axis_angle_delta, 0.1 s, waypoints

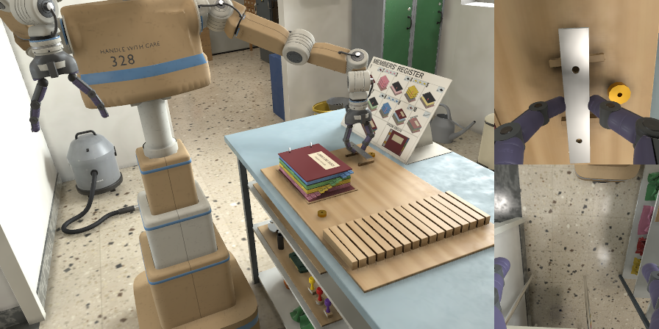R 470 -216 395, 0 0 -100, 0 100 0, 126, tips 0 -74 146, 0 74 147. L 344 627 50, 4 0 -100, 10 100 0, 18, tips 0 18 146, 0 -16 146. Base. Camera 1420 -111 679, -85 26 -46, 34 93 -10

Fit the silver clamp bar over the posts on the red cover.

right position: -0.1 0.0 0.0; rotation: 0.70 -0.70 -0.14 0.1
left position: -0.5 -1.3 2.5; rotation: -0.13 -0.30 -0.94 8.5; gripper: 0.4; thumb: 0.0 -1.5 -0.7; index: 0.0 2.3 -1.0
base: -0.1 0.0 0.0
